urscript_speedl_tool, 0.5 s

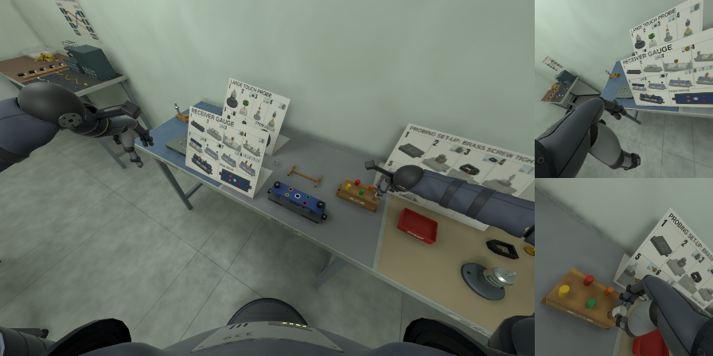R 443 571 407, 0 100 0, 60 0 80, 12, tips 16 32 124, 23 59 125, 6 59 125, -10 41 58, -21 41 52. L -360 347 391, 0 100 0, 17 0 -99, 73, tips 15 -3 125, 24 -91 126, 6 -91 126, -10 -40 66, -21 -39 59. Base. Head 0 50. Camera 680, 0 77 64, 100 0 0

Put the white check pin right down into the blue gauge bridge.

speedl(in_tool([0.108, -0.080, -0.110, -0.01, 0.00, -0.57]), a=5) # right
rq_move(255) # right
set_thumb([0.000, 0.008, -0.004]) # right
set_index([0.001, -0.002, -0.002]) # right
set_middle([0.000, -0.003, -0.002]) # right
set_ring([0.000, 0.005, -0.004]) # right
set_little([0.000, 0.002, -0.003]) # right
speedl(in_tool([0.000, 0.000, 0.000, 0.00, 0.00, 0.00]), a=5) # left
rq_move(60) # left
set_thumb([0.000, 0.000, 0.000]) # left
set_index([0.000, 0.000, 0.000]) # left
set_middle([0.000, 0.000, 0.000]) # left
set_ring([0.000, 0.000, 0.000]) # left
set_little([0.000, 0.000, 0.000]) # left
set_base([0.000, 0.000, 0.000])
set_head([0.00, 0.00])
